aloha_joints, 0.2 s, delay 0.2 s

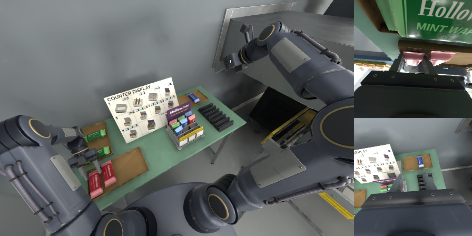R joints -14 0 -29 78 6 58 -35, 514 -377 1267, 69 16 -71, 20 -98 -2, 52. L joints 8 46 -22 88 -8 86 -3, 341 342 890, -69 -18 -71, 26 -97 -1, 52. Torso joints 523. Base. Camera 48 -22 1534, 63 -18 -75, -27 -96 0
[0.133, 0.799, -0.392, 1.530, -0.132, 1.498, -0.051, 0.47, -0.243, 0.008, -0.499, 1.357, 0.101, 1.010, -0.610, 0.47, 0.523, 0.000, 0.000, 0.000]

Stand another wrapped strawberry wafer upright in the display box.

[0.140, 0.810, -0.390, 1.530, -0.129, 1.478, -0.055, 0.38, -0.243, 0.011, -0.499, 1.354, 0.102, 1.011, -0.609, 0.47, 0.522, 0.000, 0.000, 0.000]
